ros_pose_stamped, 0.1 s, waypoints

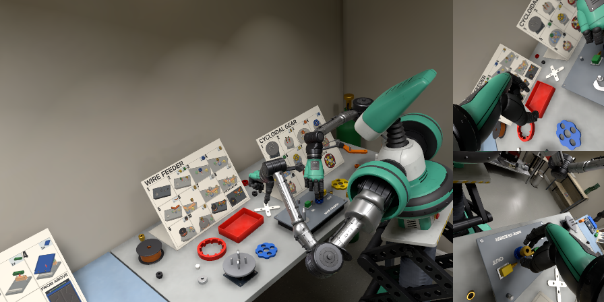R 355 57 93, 1 -1 -100, -44 90 -1, 28, tips 15 25 125, 24 68 125, 6 68 126, -10 40 66, -21 39 60. L 454 305 206, 17 5 -98, -76 64 -10, 33, tips 15 -14 124, 15 -79 126, 7 -44 74, -10 -41 66, -21 -39 59. Base. Camera -353 1464 1169, 56 -68 -48, -81 -58 -12
right_pose: {position: {x: 0.3548, y: 0.0565, z: 0.0925}, orientation: {x: -0.225, y: 0.974, z: -0.005, w: 0.003}}
right_gripper: {position: 0.0279}
right_thumb: {thumb_x: 0.0149, thumb_y: 0.0254, thumb_z: 0.1246}
right_index: {index_x: 0.0240, index_y: 0.0682, index_z: 0.1254}
right_middle: {middle_x: 0.0062, middle_y: 0.0683, middle_z: 0.1255}
right_ring: {ring_x: -0.0103, ring_y: 0.0403, ring_z: 0.0657}
right_little: {little_x: -0.0213, little_y: 0.0387, little_z: 0.0596}
left_pose: {position: {x: 0.4545, y: 0.3048, z: 0.2058}, orientation: {x: -0.425, y: 0.901, z: -0.014, w: 0.087}}
left_gripper: {position: 0.0328}
left_thumb: {thumb_x: 0.0147, thumb_y: -0.0137, thumb_z: 0.1241}
left_index: {index_x: 0.0147, index_y: -0.0794, index_z: 0.1258}
left_middle: {middle_x: 0.0066, middle_y: -0.0436, middle_z: 0.0738}
left_ring: {ring_x: -0.0098, ring_y: -0.0405, ring_z: 0.0657}
left_little: {little_x: -0.0210, little_y: -0.0387, little_z: 0.0593}
base: {forward: 0.0000, left: 0.0000, turn_left: 0.000}

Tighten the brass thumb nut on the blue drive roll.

right_pose: {position: {x: 0.3547, y: 0.0575, z: 0.0930}, orientation: {x: -0.454, y: 0.891, z: -0.004, w: -0.003}}
right_gripper: {position: 0.0272}
right_thumb: {thumb_x: 0.0150, thumb_y: 0.0247, thumb_z: 0.1246}
right_ring: {ring_x: -0.0103, ring_y: 0.0404, ring_z: 0.0654}
right_little: {little_x: -0.0210, little_y: 0.0387, little_z: 0.0597}
left_pose: {position: {x: 0.4540, y: 0.3049, z: 0.2061}, orientation: {x: -0.427, y: 0.900, z: -0.015, w: 0.083}}
left_gripper: {position: 0.0325}
left_thumb: {thumb_x: 0.0147, thumb_y: -0.0134, thumb_z: 0.1249}
left_index: {index_x: 0.0148, index_y: -0.0796, index_z: 0.1258}
left_middle: {middle_x: 0.0066, middle_y: -0.0442, middle_z: 0.0731}
left_ring: {ring_x: -0.0099, ring_y: -0.0406, ring_z: 0.0658}
left_little: {little_x: -0.0212, little_y: -0.0391, little_z: 0.0586}
base: {forward: -0.0004, left: 0.0008, turn_left: 0.000}
